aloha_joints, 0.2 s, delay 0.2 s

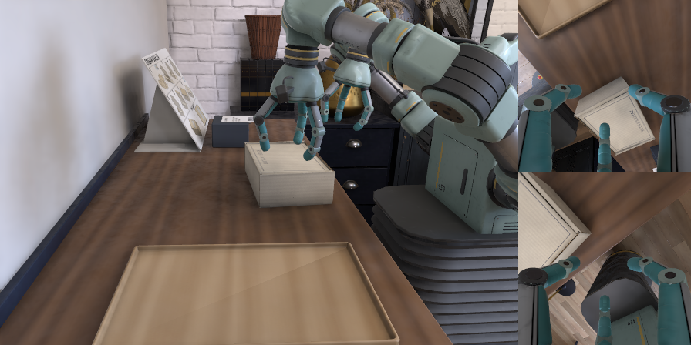R joints 134 35 -83 115 -98 124 20, 352 -136 128, 22 2 -98, -91 -37 -21, 78, tips 0 -48 146, 40 23 146, -40 24 146. L joints 132 24 -104 70 -100 126 6, 521 148 145, 6 -8 -99, 99 8 6, 78, tips 0 47 147, 40 -23 146, -41 -24 147. Torso joints 95. Base. Camera 640 926 370, -7 -94 -34, -100 7 1
[2.302, 0.423, -1.813, 1.216, -1.738, 2.200, 0.110, 0.55, 0.000, 0.047, 0.147, 0.040, -0.023, 0.146, -0.041, -0.024, 0.147, 2.345, 0.619, -1.448, 2.007, -1.717, 2.163, 0.345, 0.55, 0.000, -0.048, 0.146, 0.040, 0.023, 0.146, -0.040, 0.024, 0.146, 0.095, 0.000, 0.000, 0.000]

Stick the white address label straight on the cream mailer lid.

[2.293, 0.344, -1.813, 1.177, -1.770, 2.164, 0.150, 0.33, 0.000, 0.032, 0.147, 0.027, -0.015, 0.146, -0.027, -0.016, 0.147, 2.395, 0.833, -1.535, 2.092, -1.914, 2.060, -0.029, 0.34, 0.000, -0.034, 0.146, 0.027, 0.016, 0.146, -0.027, 0.016, 0.147, 0.095, 0.000, 0.000, 0.000]
